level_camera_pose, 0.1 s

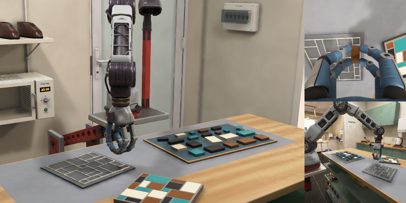R -96 489 1359, 0 100 1, 73 0 -69, 16, tips 18 -15 146, 18 17 146, -18 16 146, -18 -16 146. Camera 570, 1 23 97, 100 -2 0
R476622590500600501573500431016t500500500i500500500m500500500r500500500

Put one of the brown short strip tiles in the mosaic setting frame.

R468623581500600500574500432001t500508497i500489496m500488496r500512496
